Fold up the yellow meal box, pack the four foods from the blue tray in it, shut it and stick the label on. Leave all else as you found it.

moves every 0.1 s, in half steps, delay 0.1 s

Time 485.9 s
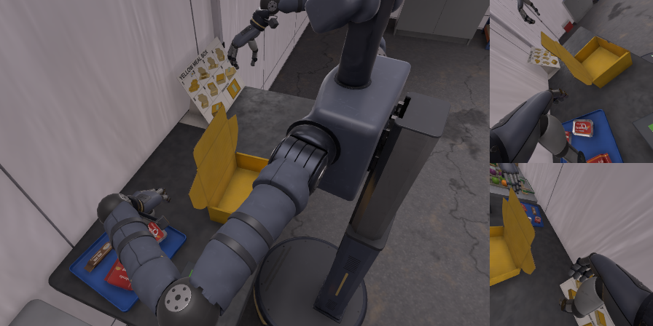C547 R495651517503600496402502478045t515517624i521577625m504577625r488577621l472579609e596599533 L430690371488599502472498404096t515525616i521383618m504382618r488382615l472386595e476624290

L435530471t500498500i499507503m500502501
L437536470501500504500t500503498i500501501m500503502
L444542473501500504500t500501499i500499500
L448546474501500504500t500497501i500499499m501500500
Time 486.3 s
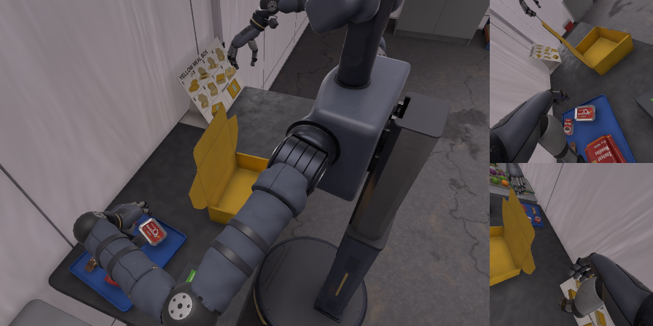C547 R495651517503600496402502478045t515517624i521577625m504577625r488577621l472579609e596599533 L416697365486599504471500404096t515523617i521387620m504384620r488384616l472387596e475638294

L453550479501500504500t500488505i500506502m500503501
L458554482t502499500i500499499m500500501
L461558483t500502499m499500500
L466560486498500499500i500496498
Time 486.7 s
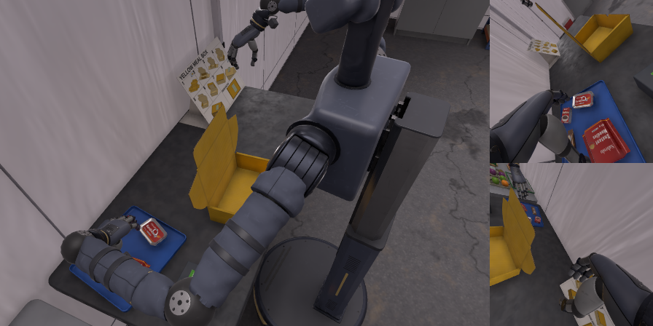C547 R495651517503600496402502478045t515517624i521577625m504577625r488577621l472579609e596599533 L405708360485599505471501404096t516518619i521388620m504385621r488384616l472387596e472648300

L470564487m500499499
L477560489500500498500
L484548494500500498500
L489532497
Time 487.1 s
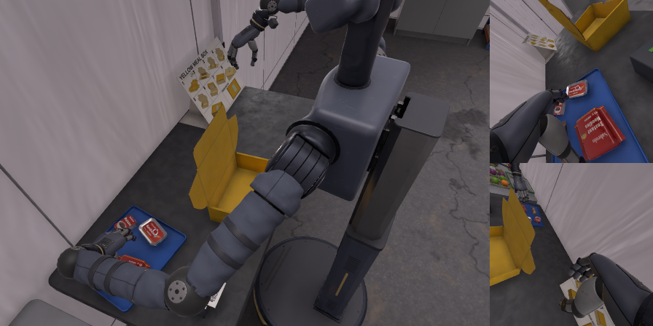C547 R495651517503600496402502478045t515517624i521577625m504577625r488577621l472579609e596599533 L399723358487599505471501404096t515521618i521385619m504384620r488384616l472387596e468658311

hold
hold
hold
hold
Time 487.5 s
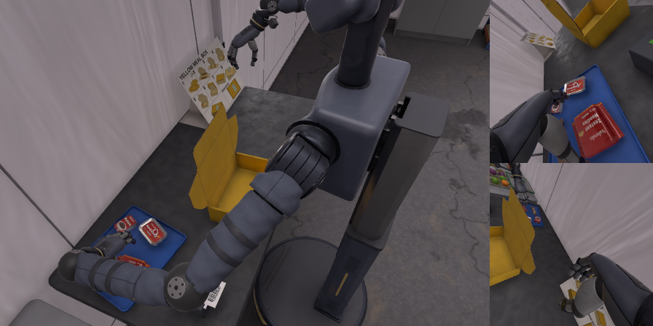C547 R495651517503600496402502478045t515517624i521577625m504577625r488577621l472579609e596599533 L399724358487599504471500404096t515521618i521385619m504384620r488384616l472387596e467659312

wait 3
L500500500
hold
hold
L500508500
L500518498
L498528499
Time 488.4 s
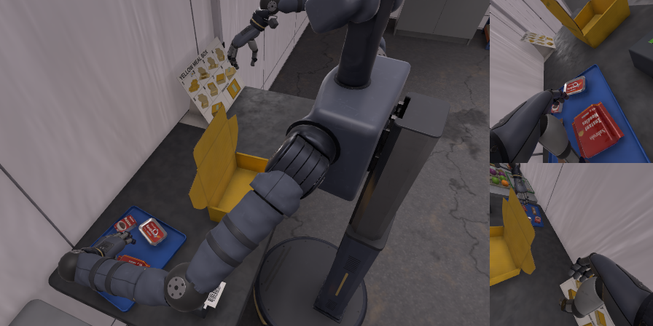C547 R495651517503600496402502478045t515517624i521577625m504577625r488577621l472579609e596599533 L399726358487599504471500404096t515521618i521385619m504384620r488384616l472387596e467660313

L498536500
L498542500
L498542499
L498540499
